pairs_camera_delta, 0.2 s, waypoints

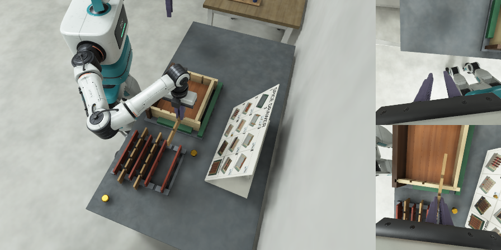R -34 -39 1033, -1 51 86, 93 31 -18, 7. L -101 -633 1327, 0 51 86, -13 85 -50, 34. Base. Camera 1021, 0 -51 -86

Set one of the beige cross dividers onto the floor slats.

R: position x=+18 y=-39 z=+22 rotation rx=+0.3 ry=+0.1 rz=-0.2 grip=-6 | L: position x=+0 y=+0 z=+0 rotation rx=-0.1 ry=+0.0 rz=+0.0 | base forward=+0 left=+0 turn_left=+0.0
